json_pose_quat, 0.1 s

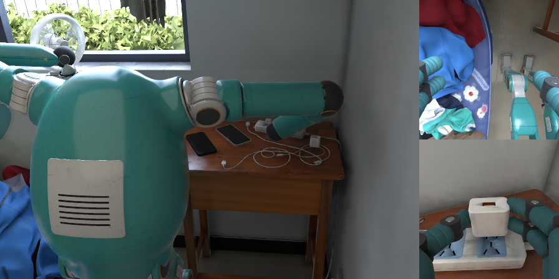R 551 -492 815, 92 -28 -28, -29 -96 0, 34, tips 0 -25 145, 12 26 146, -12 25 146. L 369 276 892, 0 0 -100, 1 -100 0, 95, tips 0 57 146, 12 -56 146, -12 -56 146. Base. Camera -945 -409 1585, 86 14 -50, 13 -99 -5
{"right": {"position": [0.551, -0.492, 0.815], "rotation": [0.088, 0.790, -0.120, 0.595], "gripper": 0.034, "thumb": [0.000, -0.025, 0.145], "index": [0.012, 0.026, 0.146], "middle": [-0.012, 0.025, 0.146]}, "left": {"position": [0.369, 0.276, 0.892], "rotation": [0.000, 1.000, 0.004, 0.000], "gripper": 0.095, "thumb": [0.000, 0.057, 0.146], "index": [0.012, -0.056, 0.146], "middle": [-0.012, -0.056, 0.146]}, "base": [0.000, 0.000, 0.000]}

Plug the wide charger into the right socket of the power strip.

{"right": {"position": [0.551, -0.492, 0.812], "gripper": 0.019, "thumb": [0.000, 0.002, 0.133], "index": [0.012, 0.003, 0.138], "middle": [-0.012, 0.002, 0.138]}, "left": {"gripper": 0.096, "thumb": [0.000, 0.056, 0.146]}}
